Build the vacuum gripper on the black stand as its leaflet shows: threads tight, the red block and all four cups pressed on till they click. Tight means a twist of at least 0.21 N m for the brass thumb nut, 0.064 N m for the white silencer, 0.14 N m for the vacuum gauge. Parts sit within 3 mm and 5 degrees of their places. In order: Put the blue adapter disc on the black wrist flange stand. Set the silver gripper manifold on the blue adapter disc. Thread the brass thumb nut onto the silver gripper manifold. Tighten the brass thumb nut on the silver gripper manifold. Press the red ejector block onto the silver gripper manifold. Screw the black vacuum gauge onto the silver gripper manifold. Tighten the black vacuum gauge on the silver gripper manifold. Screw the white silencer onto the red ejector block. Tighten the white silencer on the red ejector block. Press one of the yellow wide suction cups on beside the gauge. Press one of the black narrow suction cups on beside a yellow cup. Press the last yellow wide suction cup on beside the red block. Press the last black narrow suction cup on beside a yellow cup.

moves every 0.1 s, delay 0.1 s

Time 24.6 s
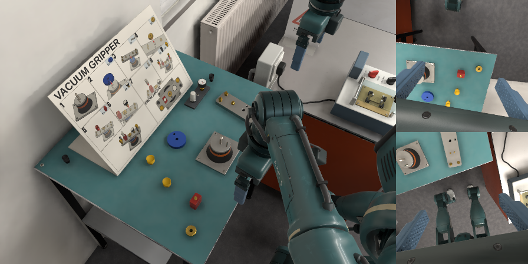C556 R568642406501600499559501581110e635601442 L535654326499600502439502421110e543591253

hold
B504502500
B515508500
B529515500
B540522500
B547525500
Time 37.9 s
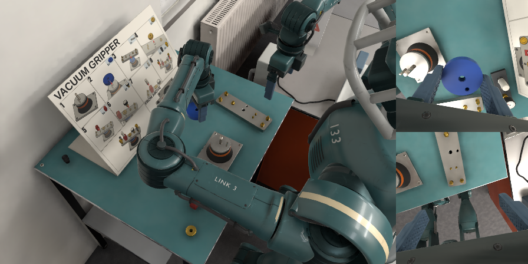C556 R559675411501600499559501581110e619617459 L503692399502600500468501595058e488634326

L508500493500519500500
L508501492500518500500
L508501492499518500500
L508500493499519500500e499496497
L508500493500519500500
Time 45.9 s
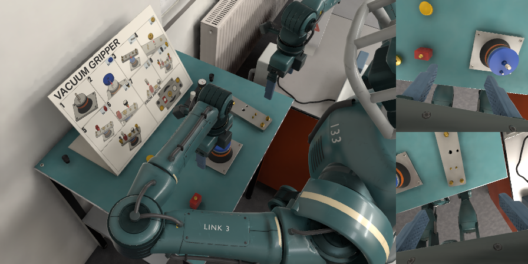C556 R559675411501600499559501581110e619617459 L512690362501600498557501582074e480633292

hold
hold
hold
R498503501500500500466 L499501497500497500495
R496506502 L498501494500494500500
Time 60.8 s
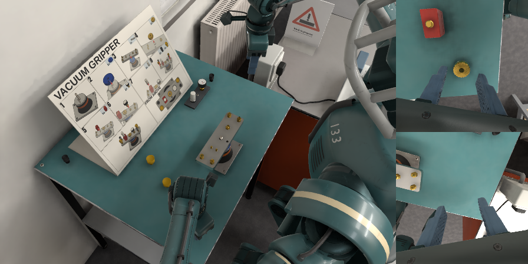C556 R541673426501600500501500600050e610623459 L503713322498600500565501424046e494642248

hold
hold
L500502500
L500504500
L500507500
L501510501
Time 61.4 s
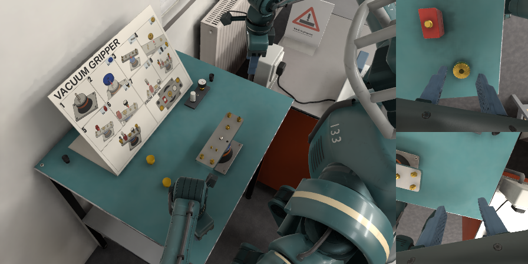C556 R541673426501600500502500600050e610623459 L503716322498600499565501424046e494642248

L500511500
L500511500
L500509500
L500506500
hold
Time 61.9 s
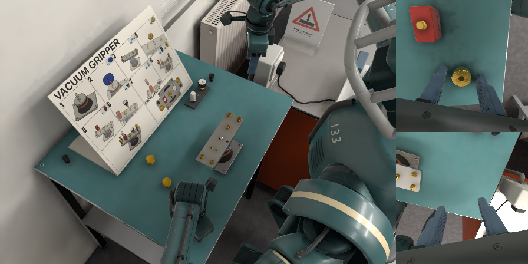C556 R541673426501600500502500600050e610623459 L503720322498600499565501424046e493644250

hold
L500500500500499500495
hold
L500500500500500500495
L500500500500500500495
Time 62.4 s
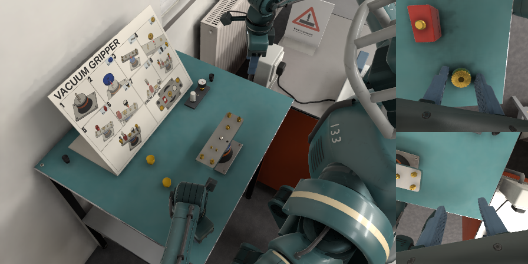C556 R541673426501600500502500600050e610623459 L503720322498600499565501424036e493644250

hold
L500500500500500500495
hold
L500500500500500500495
hold
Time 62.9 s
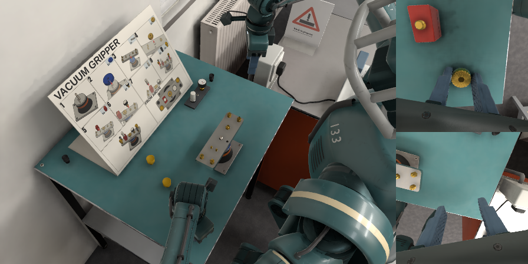C556 R541673426501600500502500600050e610623459 L503720322498600499565501424027e493644250

L500500500500500500495
hold
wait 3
L500496500
L500490500
L500482500
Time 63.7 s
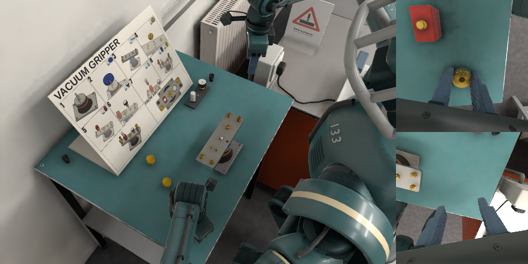C556 R541673426501600500502500600050e610623459 L503718322498600500565501424026e493644249

L500475502
L502471508
L505470514
L507470522
Re500500500 L508470530e482488532
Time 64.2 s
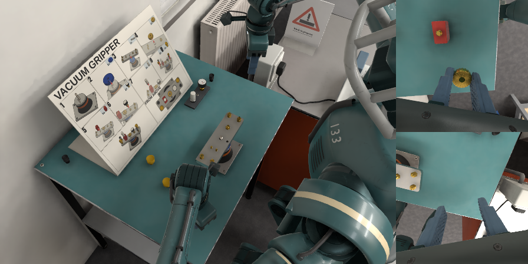C556 R541673426501600500502500600050e610623459 L504703327498600500565501424026e490640253

L510471534
L511475535
L513481538
L514487541
L516494543
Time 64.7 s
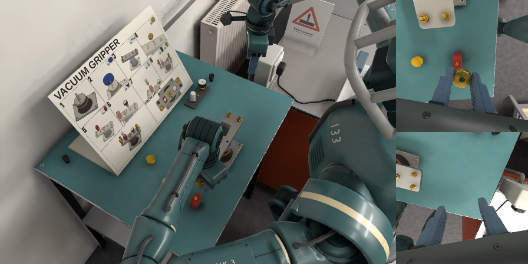C556 R541673426501600500502500600050e610623459 L511691347498600499565501424026e481634278

L517498544e495495554
L518501545e498495551
L517501545
L516502543
L515503541
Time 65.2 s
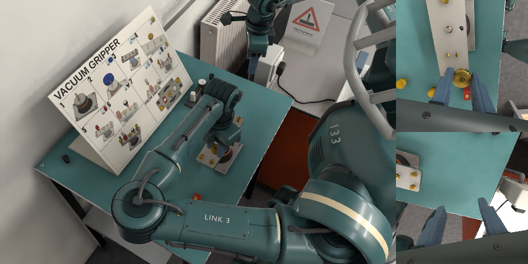C556 R541672426501600500502500600050e610623459 L520691372498600499565500424026e481633306

L511504532
L507506523
L503509512
L501510504
L500508501
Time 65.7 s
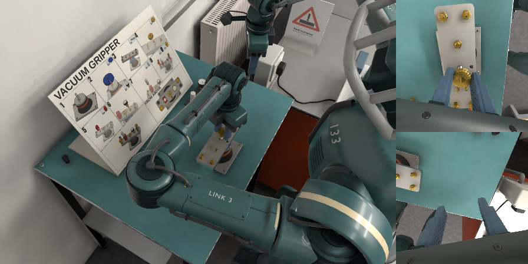C556 R541673426501600500502500600050e610623459 L524695382498600499565501424026e484636317

L500504500
L500502500
hold
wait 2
L499500500
hold
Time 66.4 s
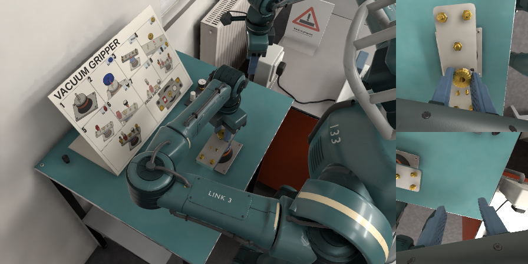C556 R541673426501600500502500600050e610623459 L524697382498600499565501424026e484636317

L499500501
L499501501
hold
hold
hold
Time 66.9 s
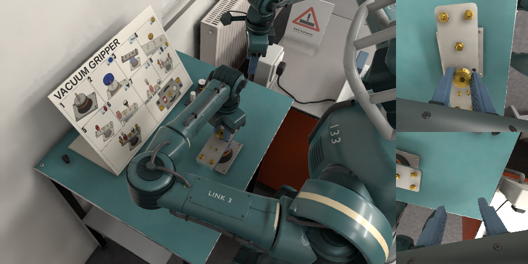C556 R541673426501600500502500600050e610623459 L523697383498600499565501424026e484636317

L500500500
L500501500
L500502500
L500503500
hold
L500501501
L500501501
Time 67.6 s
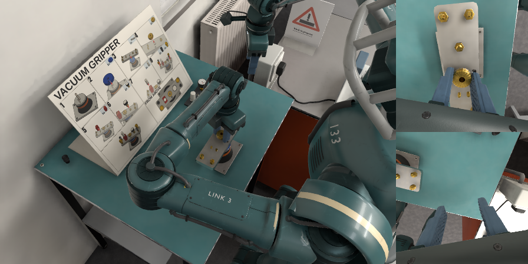C556 R541673426501600500502500600050e610623459 L523698383498600499565501424026e484637317

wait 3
L500500500
L500501500
L500502500
L500502500
hold
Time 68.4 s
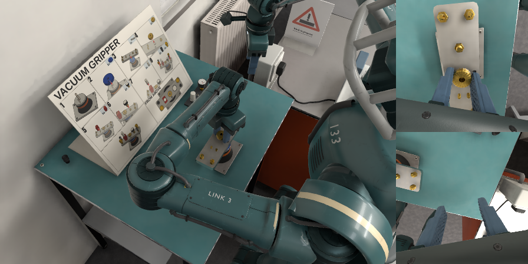C556 R541672426501600500502500600050e610623459 L523699383498600499565501424026e484637317

hold
L499502500500510500500
L499502500500521500500e500499500
L499502500500533500500
L499502500500542500500
L499502500500546500500
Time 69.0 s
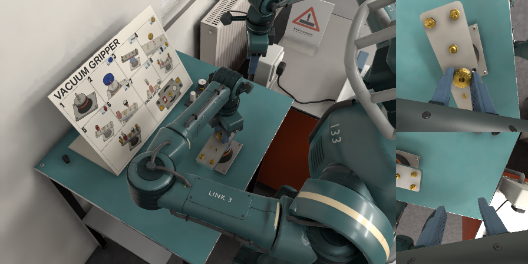C556 R541672426501600500502500600050e610623459 L523699382498600500533501406026e484637318

L499502500500547500500e500500500
L499502500500548500500
L499502500500547500500
L499502500500547499500e501499501
L499502500500547499500
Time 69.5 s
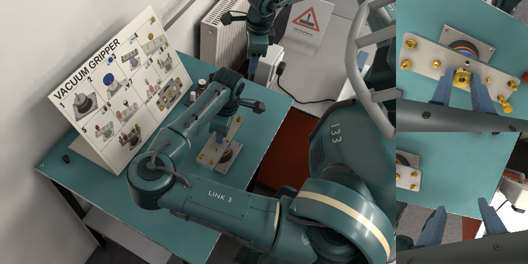C556 R541673426501600500502500600050e610623459 L523699381499600502449501414026e484637318

L499502500500546500500
L499502500500547500500
L499502500500547500500e500498500
L500502500500547500500
L500502500500547500500
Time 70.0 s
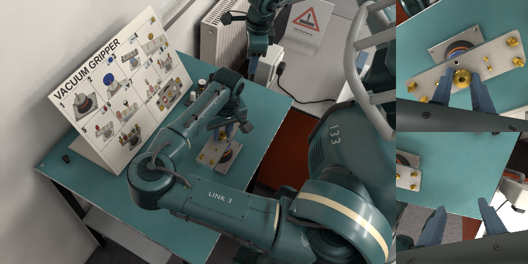C556 R541672426501600500502500600050e610623459 L521699380501600501400501492026e484637318

L500502500500546500500
L500502500500547500500
L500502500500545500500e500500500
L500502500500537500500
L500502500500527500500
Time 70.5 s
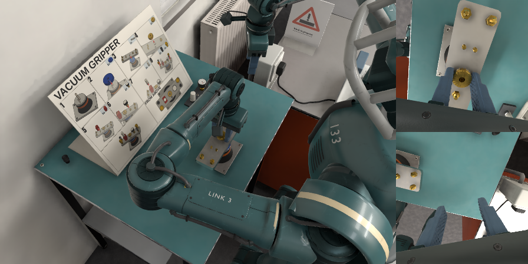C556 R541672426501600500502500600050e610623459 L520699381502600500426501567026e484637318

L500502500500515500500
hold
hold
L500502500500509500500
L500502500500519500500
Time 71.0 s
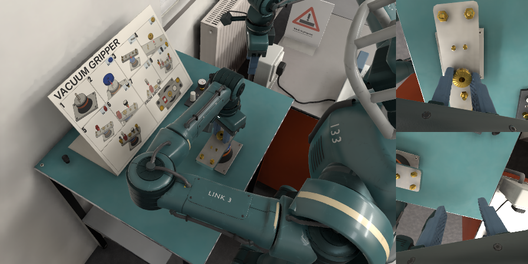C556 R541673426501600500502500600050e610623459 L520699382502600500436501577026e484637317

L500502500500530500500
L500502500500539500500e500500500
L500502500500544500500
L500502500500545500500
L500502499500545500500
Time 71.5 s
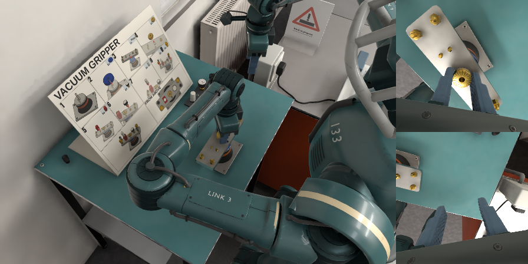C556 R541673426501600500502500600050e610622459 L520699383501600499505501600026e484637317

L500502499500544500500e500498499
L500502499499544500500
L500502499499545500500
L500502499499545500500
L500502499499545500500
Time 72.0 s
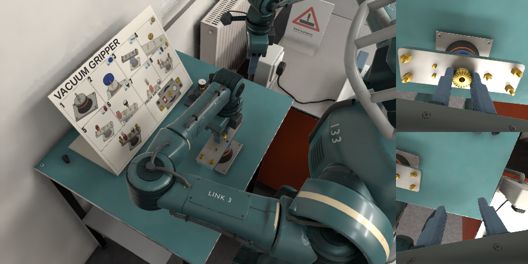C556 R541672426501600500502500600050e610623459 L521699384500600498572501570026e484637317

L500502499500545500500e500500500
L500502499500545500500
L500502499499544500500
L501503499499543500500
L501503499499535500500
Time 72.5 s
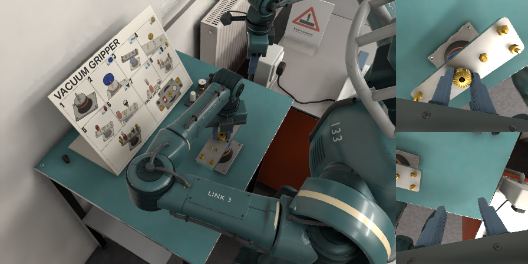C556 R541673426501600500502500600050e610622460 L522699384499600499600501494026e484638317

L501503499499525500500
L501503499500513500500
hold
hold
L501503499499500500514
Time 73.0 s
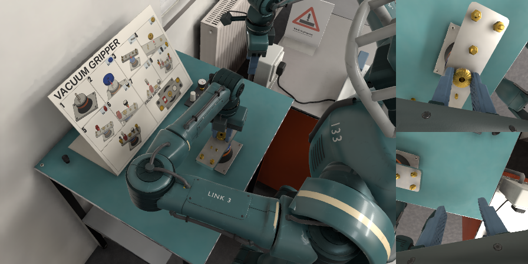C556 R541673426501600500502500600050e610622460 L523699383498600499593502463026e484638317

L501503499499500500510
hold
hold
hold
hold
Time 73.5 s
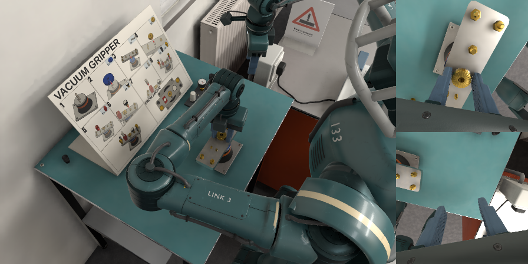C556 R541673426501600500502500600050e610622460 L523700383498600499593501463036e484638317

L500499500500498500500
Re500500499 L500499500500489500500e500496499
L499499500500478500500
L499500500500465500500
L500499500500455500500
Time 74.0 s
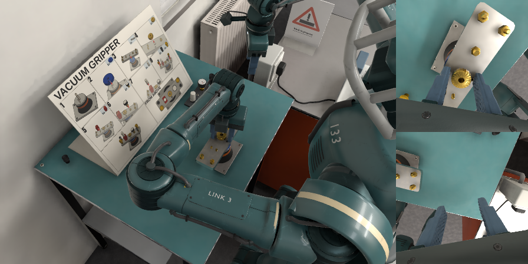C556 R541673426501600500502500600050e611622459 L523699383498600498599501485036e484637317

L500500500500450500500e500499500
L500500500500449500500
L500501500500449500500
L500501500500449500500e500500500
L500500500500449501500
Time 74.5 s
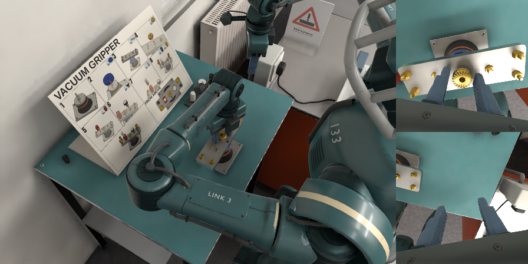C556 R541673426501600500502500600050e610622459 L521700383501600498570501571036e484638317

L500500500500448501500
L500500501500449500500e500499500
L500500501500449500500
L500500500500449500500
L499500500500449500500
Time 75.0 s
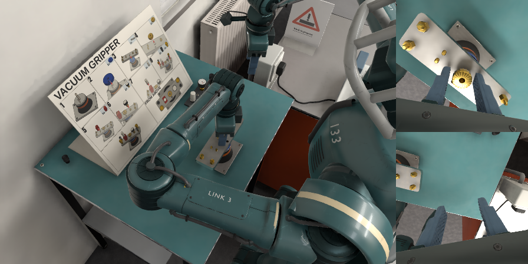C556 R541673426501600500502500600050e610622459 L520700382502600499482502598036e484638317

L499500500500449500500e500499500
L500500500500449500500
L500500500500449500500
L500500500500449500500e500500500
L500500500500448500500
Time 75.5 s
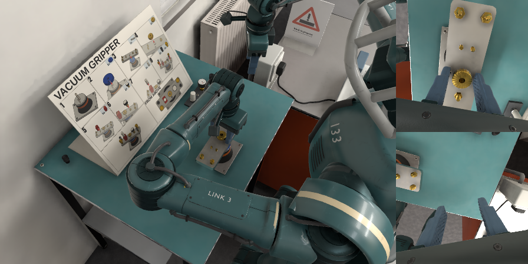C556 R541672426501600500502500600050e610622459 L520700381502600501406501533036e484638317

L501500500500448500500
L500500500500448500500e501499501
L500500500500448500500
L500500500500449500500
L500500500500449500500e500498500
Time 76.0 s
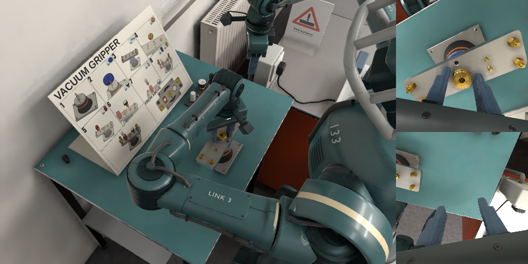C556 R541673426501600500502500600050e611622459 L522700381500600502414501449036e484638318

L500500500500448500500
L500500500500449500500
L500500500500449500500
L499500500500449500500e500500500
L500500500500449500500
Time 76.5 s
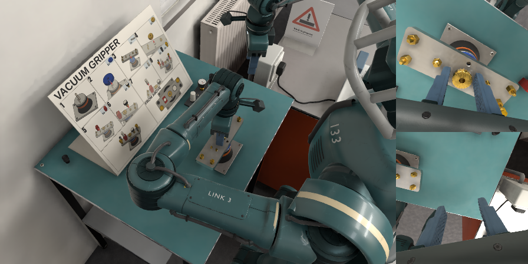C556 R541672426501600500502500600050e610622459 L523699382498600501503501400036e484638318

L500500500500450500500
L500500500500459500500e500498499
L500500500500472500500
L500499500500485500500
hold
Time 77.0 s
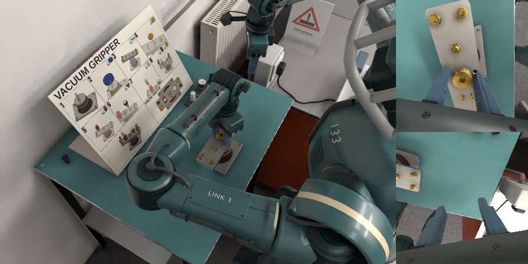C556 R541673426501600500502500600050e610622459 L523699383498600500562501422036e484637317

L500500500
L500501500500500500495
hold
L500500500500501500495
hold
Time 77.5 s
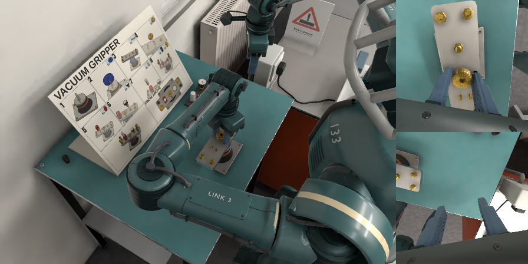C556 R541673426501600500502500600050e610622459 L523700383498600500563501422028e484637317

L500500500500500500495
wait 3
L500500501500500500495
hold
hold
L500500500500509500500
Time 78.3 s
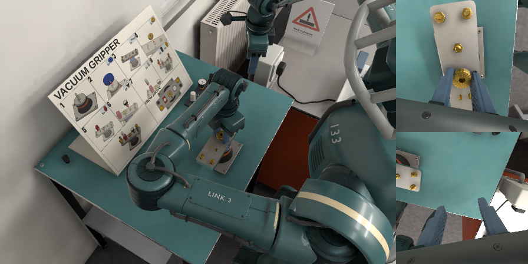C556 R541672426501600500502500600050e610622459 L523699382498600499562501422026e484637317

L500500500500520500500
L500500500500532500500
L500500500500540500500
L500500500500544500500e500498500
L500500500500545500500
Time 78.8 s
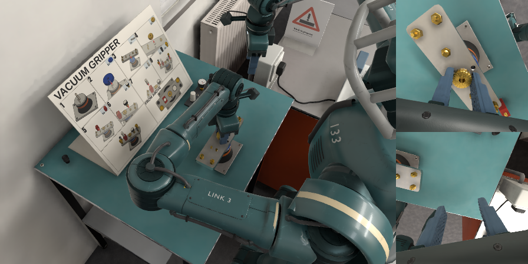C556 R541673426501600500502500600050e610622459 L523700382498600501506501400026e484638317

L500500500500545500500
L500500500500545500500
L500501500500545500500e500498500
L500501500500546500500
L500501500500546500500
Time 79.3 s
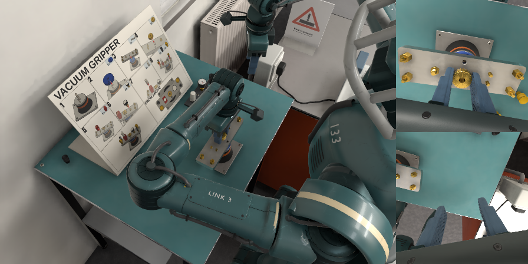C556 R541672426501600500502500600050e610622459 L522700381500600502423501436026e484637318

L500501499500544499500
L500500499500545500500
L500500499500545500500e500499500
L500500499500545500500
L500500499499545500500
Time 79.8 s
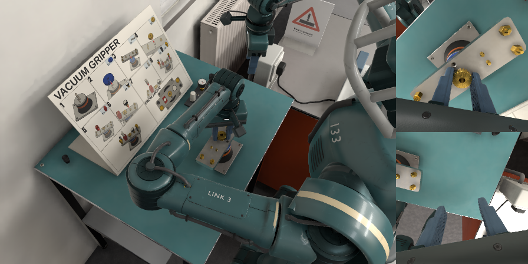C556 R541672426501600500502500600050e610622459 L521700381501600502400501507026e484638317

L500500499499545500500
L500500499500546500500e500498499
L500500499500545500500
L500500499499545500500
L500500499499546500500
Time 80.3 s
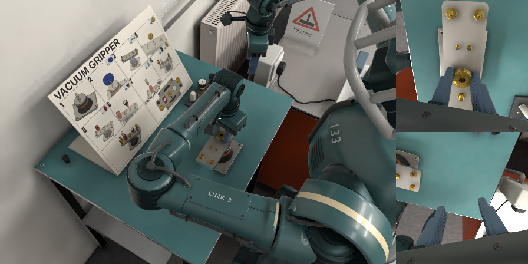C556 R541673426501600500502500600050e611622459 L520700382502600500446501584026e484638317

L500500499500545500500e500499500
L500500499500545500500
L500501499500544500500
L500501499499545500500
L500501499499545500500e500498500
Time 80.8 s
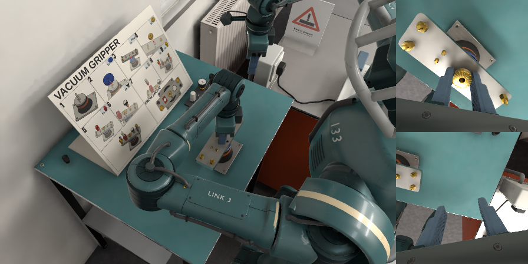C556 R541673426501600500502500600050e610622459 L520700383501600498518501598026e484638317

L500501499500546500500
L500501499500545500500
L500501499499545500500
L500501499499545500500
L500501499500545500500e500498499
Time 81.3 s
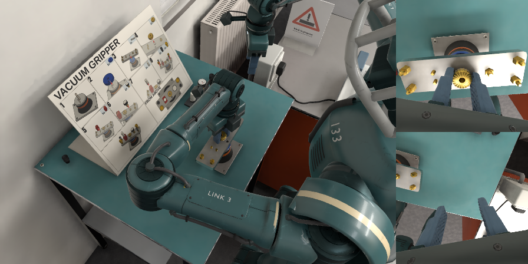C556 R541673426501600500502500600050e610622459 L521700384499600498590501544026e484638317

L501501499500546500500
L501501499499546500500
L501501499499543500500
L501501499499536500500
L501501499500525500500
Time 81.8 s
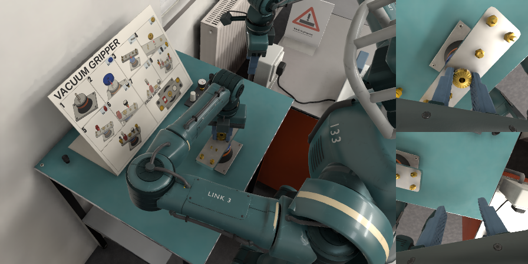C556 R541673426501600500502500600050e610622459 L523700383498600499597502475026e484638317

L501501499500514500500
hold
hold
L501501499499500500515
L501501499499500500510
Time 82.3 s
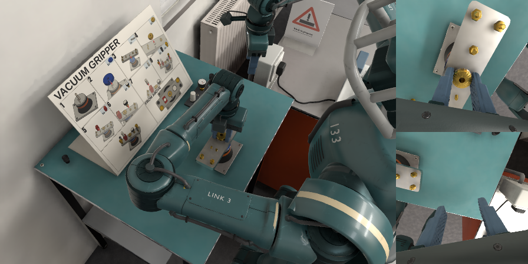C556 R541673426501600500502500600050e610622459 L523700383498600499593501463029e484638317

L501500500500499500500
hold
L500500500500498500500
L500500500500490500500e500497500
L500500500500479500500
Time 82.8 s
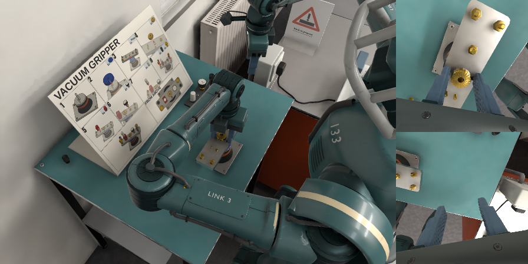C556 R541672426501600500502500600050e610622459 L523700383498600498595501469036e484638317

L499500501500465500500
L499500501500454500500
Re501500500 L500500500500450500500e500498500
L500500500500449500500
L500499500500448501500
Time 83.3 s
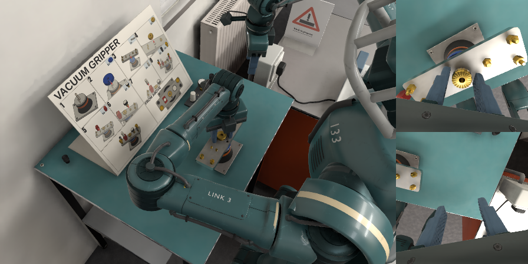C556 R541673426501600500502500600050e611622459 L521700383500600498583501556036e484637317

L500499500500449501500
L500500500500449500500e500498500
L500500500500448500500
L500500500500449500500
L500500500500449500500
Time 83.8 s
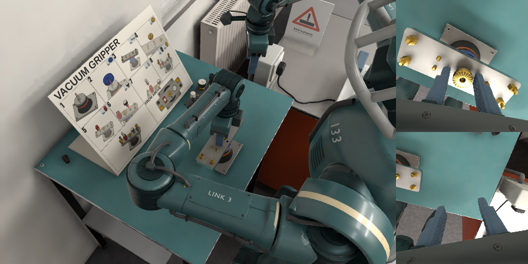C556 R541673426501600500502500600050e610622459 L520700382502600498501502600036e484637317

L499500500500449500500e500500500
Re499503500 L499500500500448500500
L500500500500448500500e500499500
L500500500500448500500
L500500500500449500500
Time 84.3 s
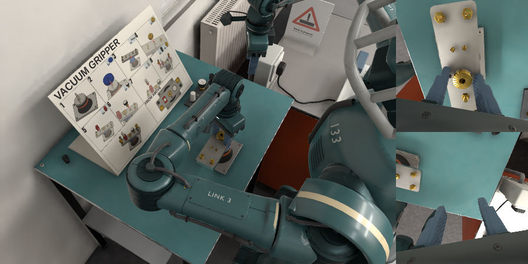C556 R541672426501600500502500600050e610622459 L520700381502600500424501565036e484638317

L500501500500449500500e500499500
L500500500500449500500
L500500500499449500500
L500500500499448500500
L500500500500448500500e501499501
